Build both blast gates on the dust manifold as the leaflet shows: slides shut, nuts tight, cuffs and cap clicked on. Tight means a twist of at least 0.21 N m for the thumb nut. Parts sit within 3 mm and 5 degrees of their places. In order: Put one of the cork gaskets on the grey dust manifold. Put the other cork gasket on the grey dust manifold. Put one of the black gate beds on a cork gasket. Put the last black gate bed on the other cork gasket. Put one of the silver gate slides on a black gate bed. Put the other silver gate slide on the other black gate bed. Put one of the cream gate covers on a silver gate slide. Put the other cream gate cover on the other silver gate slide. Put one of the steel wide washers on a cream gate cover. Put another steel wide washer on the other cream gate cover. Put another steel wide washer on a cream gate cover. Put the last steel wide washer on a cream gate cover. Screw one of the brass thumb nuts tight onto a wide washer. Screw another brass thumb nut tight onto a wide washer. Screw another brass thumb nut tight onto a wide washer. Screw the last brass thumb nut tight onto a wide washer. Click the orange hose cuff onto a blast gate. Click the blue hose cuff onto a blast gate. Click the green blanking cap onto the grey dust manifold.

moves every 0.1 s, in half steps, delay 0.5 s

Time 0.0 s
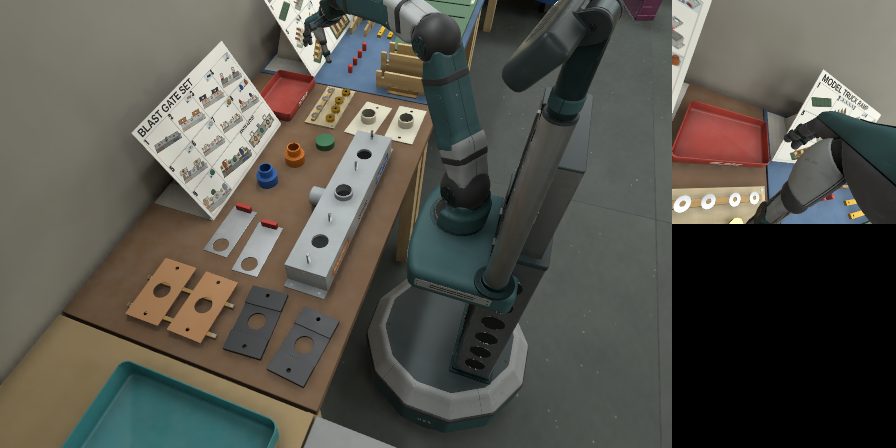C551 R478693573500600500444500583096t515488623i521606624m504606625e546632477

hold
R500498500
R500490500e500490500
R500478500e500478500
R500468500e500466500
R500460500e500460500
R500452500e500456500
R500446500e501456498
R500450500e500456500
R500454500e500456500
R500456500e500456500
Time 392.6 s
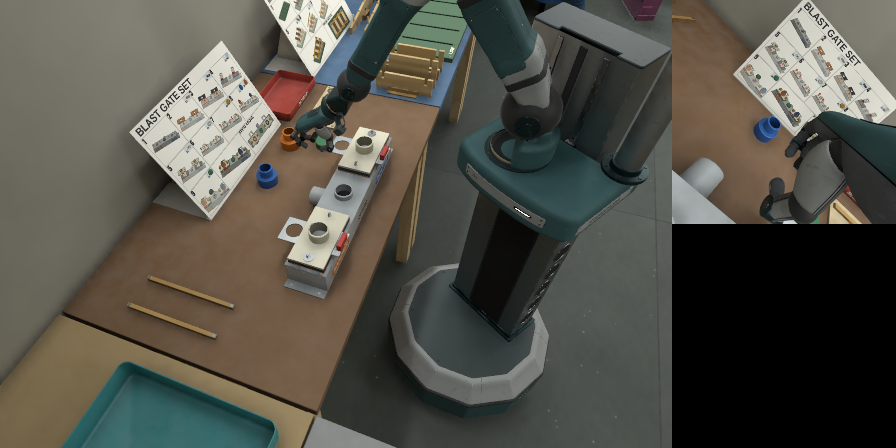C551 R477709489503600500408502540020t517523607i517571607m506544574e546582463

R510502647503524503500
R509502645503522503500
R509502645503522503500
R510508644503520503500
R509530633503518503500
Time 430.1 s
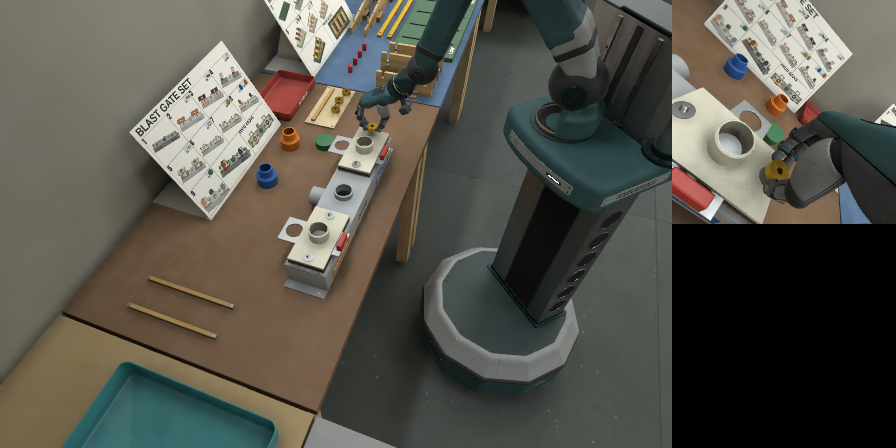C551 R516715511498600504409496541022t515527624i524564626m506565626e575583485

R500508497491506495500t500502500i500498500m500499500
R513506490493506496500t500499500i500501500m500501500
R529506487t501497500i500503500m500503500
R536504501498504499500t501495500i500504499m500503499
R531506518500508497500
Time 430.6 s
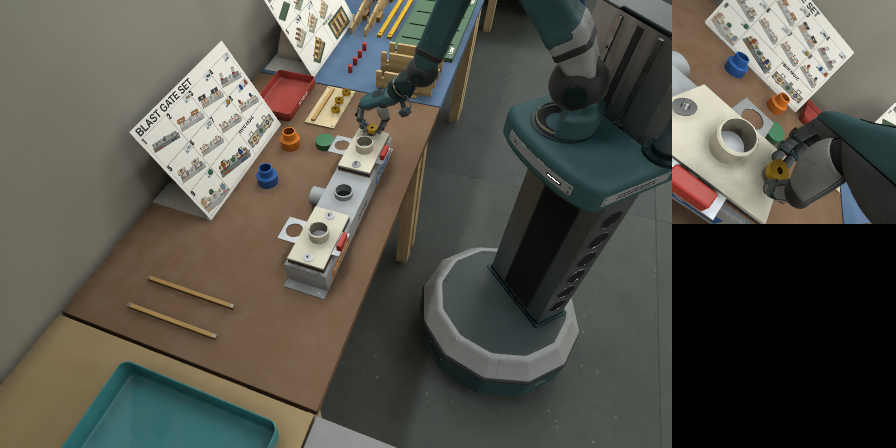C551 R516717511498600504409496541022t515528624i524564626m506565626e574584485

R507506526t500498500i498494499m500495499
R480504525i497488499
R462502520i497489499m500499500
R459500515i499497499m500501500
R473500495500496500500i500502500m500501500
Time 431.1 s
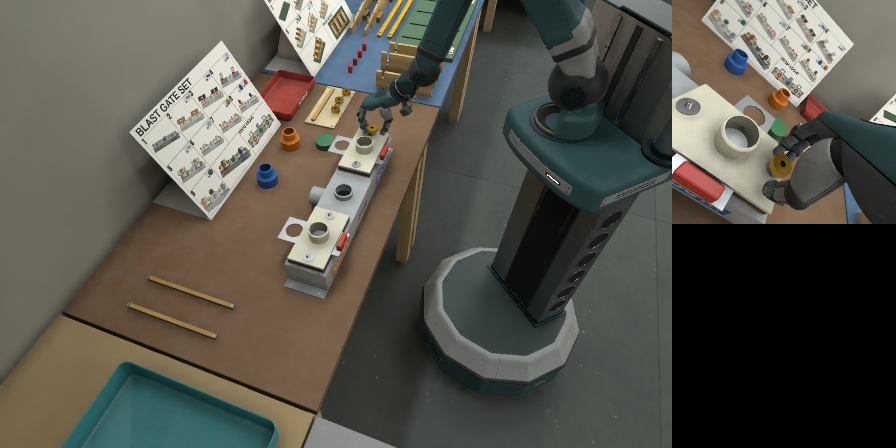C551 R519717511499600501411499546038t515524624i526578627m506575626e576583486

R483498473500492500500t502505500
R480498465502490501500t505508500
R476498467502492501500t508510500
R496498471499494502500t509514499
R525500474t505514498
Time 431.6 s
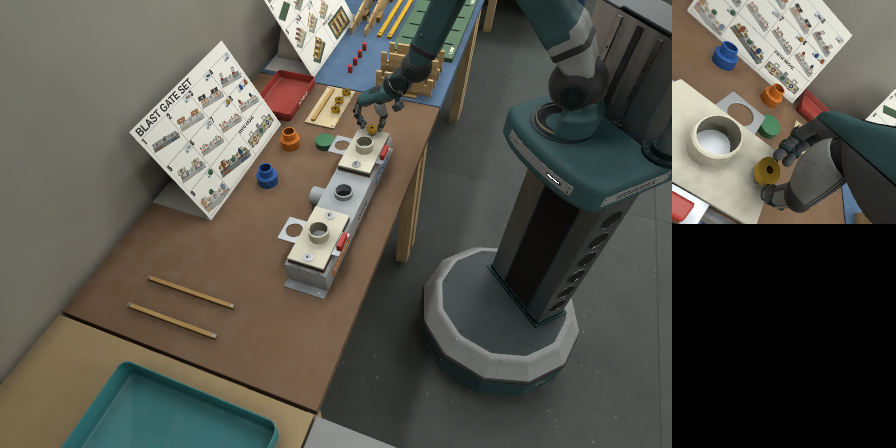C551 R514718515501600500412501547037t512517625i523568625m506571626e573585488

R540500476t501506499
R539500481t498498500
R529500503500504500500t497496501
R522502526500508500500m500495499
R525502539498512499500t499498500m499490498
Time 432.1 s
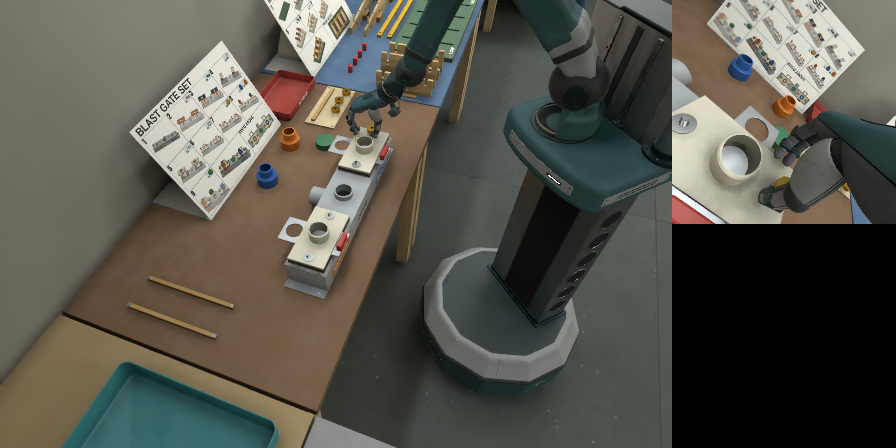C551 R511718508501600500409501541034t516521625i523570625m506571626e572585484

R525502542498512499500m498486497
R506502536i499495499m498485496
R481502529i498490499m499489497
R464502525i498490498m500500501
R461500519i499496499m501504501
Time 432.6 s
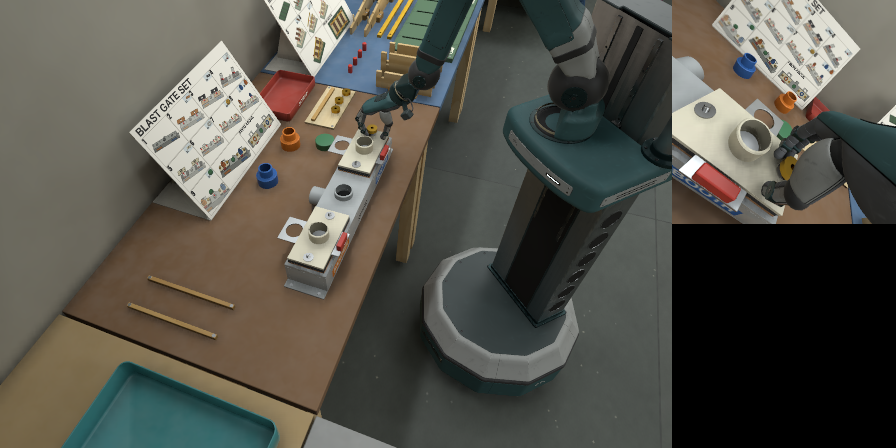C551 R518718508499600501410499544038t515524625i524572626m508581627e575583485

R473500495500496500500i500501500m501505501
R485498472500492500500
R480498465502490501500t505507500
R476498467502490501500t508510500
R495498472t509513499
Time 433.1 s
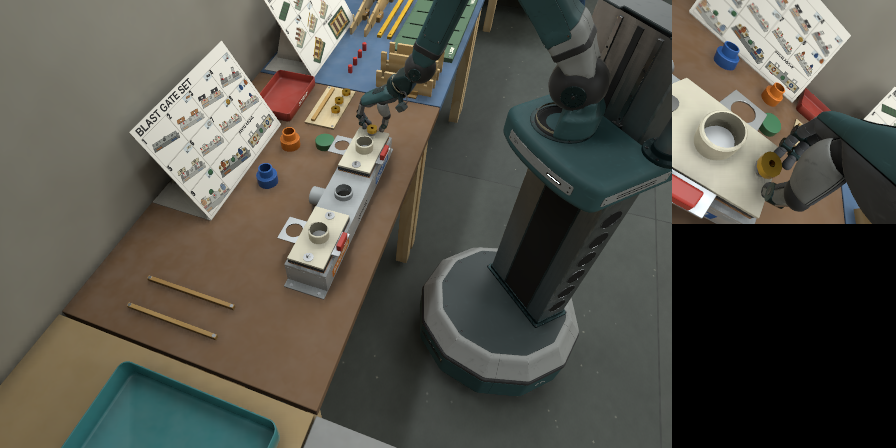C551 R516718515500600500412500548029t515523624i523570625m506566624e574584488

R525500474t505514498
R542500475t501506499
R539500481500500500500t498498500
R527500505500504500500
R522502526498508499500t498496501m499495499
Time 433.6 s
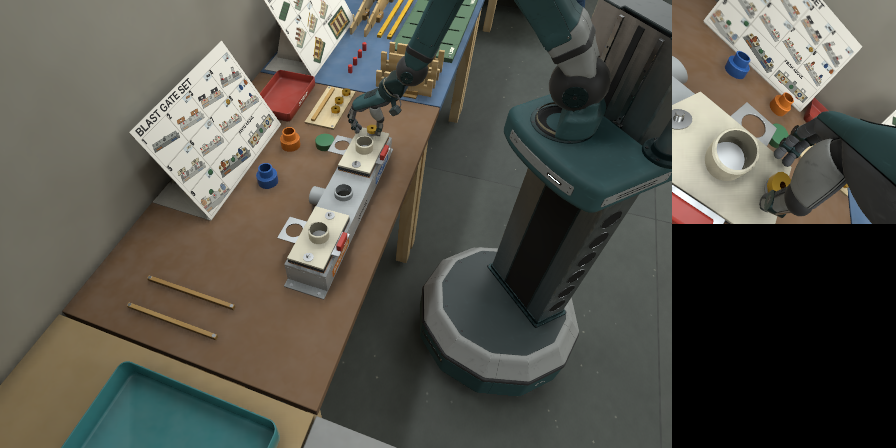C551 R511718509501600501409500541038t515518625i523570625m507570625e572585485

R525502539498512499500m498491498
R525502539498512499500m497487497
R507504535m498486497
R481502529i498489499m499490498
R464502525i498489499m500499501
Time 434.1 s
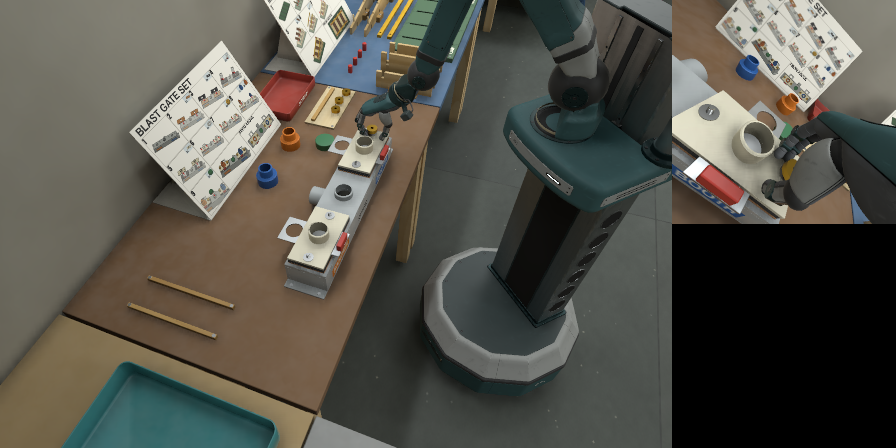C551 R518717506500600501409499542035t516525624i523570625m508580627e575583484

R459500518i499496500m501504501
R473500495500496500500i500501500
R483498473502492501500t501505499
R480500465502490501500t505508499
R476500467500490500500t509510499
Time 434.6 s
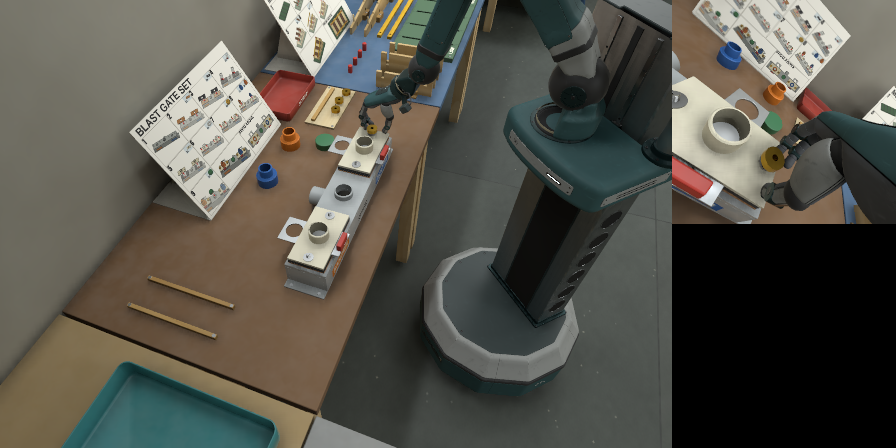C551 R517718514500600500412500548031t515523625i524571625m505566624e574584488

R496498471t509514499
R520498475t505514498
R526498485t501505499
R512500492t498498500
Rt497496501
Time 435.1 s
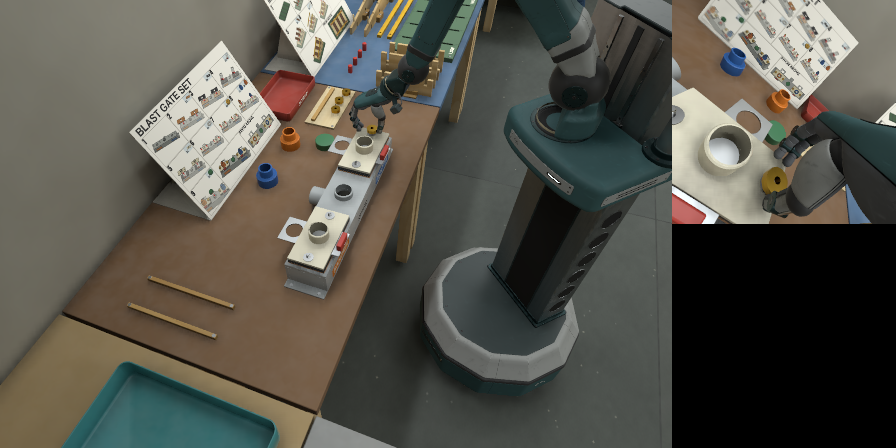C551 R511718510501600500409501542041t511514625i523570625m506570625e572585485

Rt498496501
R503500500
R516500493
R527500489
R527500505500504500500
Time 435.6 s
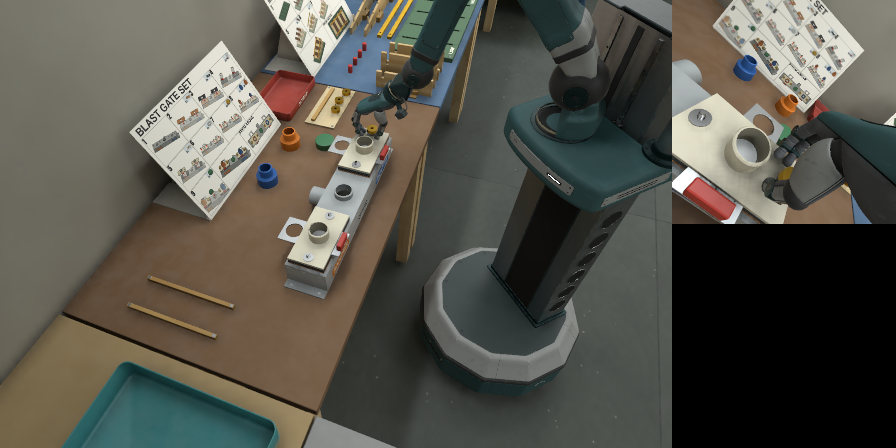C551 R514718506500600500409501541029t517526623i523570625m506570625e573584484

R525500526500508500500
R525502539500510500500m499491498
R525504542498512499500m498486497
R507504535m498485497
R483502527i498490499m499490498
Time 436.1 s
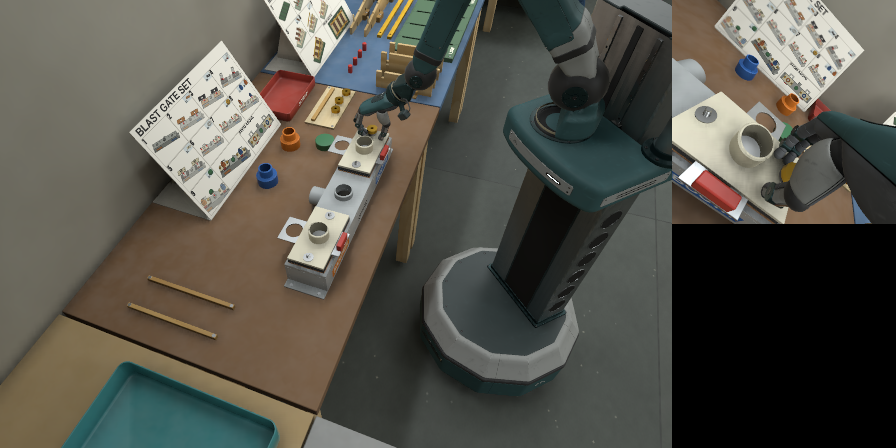C551 R517718505500600500409500541036t515523624i523570625m507577626e574583483

R464500525i498490499m500500501
R459500518500498500500i499496499m501504501
R473500495500494500500i500501500m501505501
R483500473502492501500t502505500
R480500465502492501500t505508500
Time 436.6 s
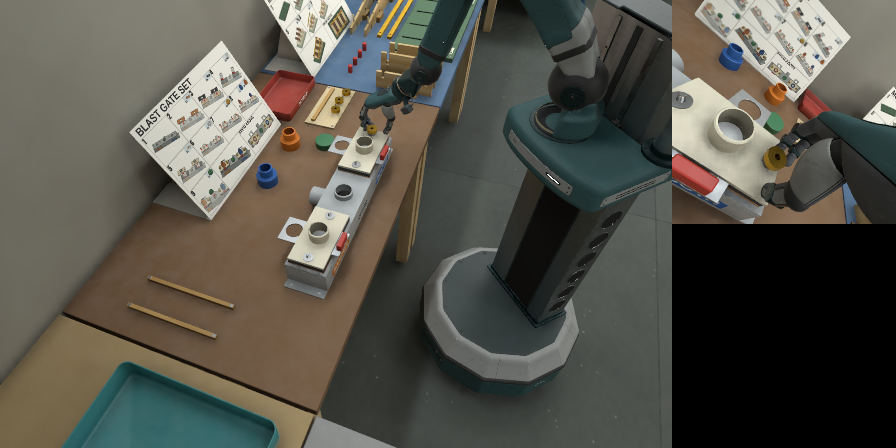C551 R519718513500600500412500548033t515523624i524575626m506567624e575584487

R476500467500492500500t508510499
R496500471500494500500t508514499
R525500474t505514498
R540498476t501506499
R539498481t498498500
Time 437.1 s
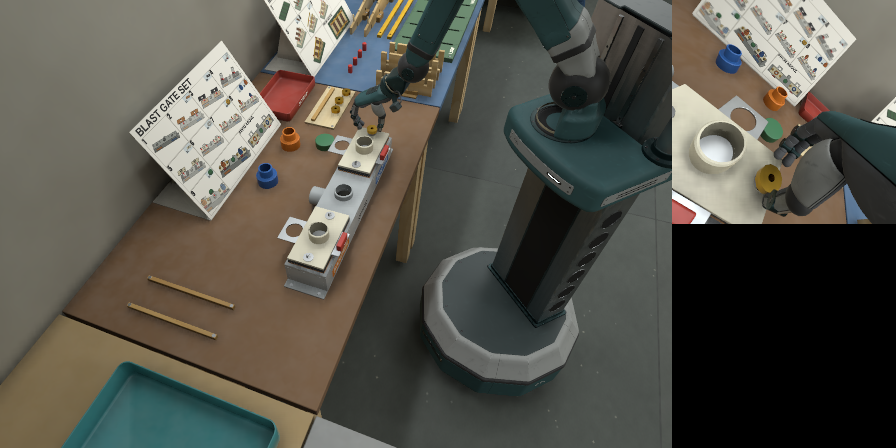C551 R513718512501600500410501544041t509515625i523570625m507570625e572585486

R529500503500504500500t497496501
R522502526500508500500t498496501m499495499
R525502539498512499500m498491498
R525504542498512499500m497486497
R506504536m498485497
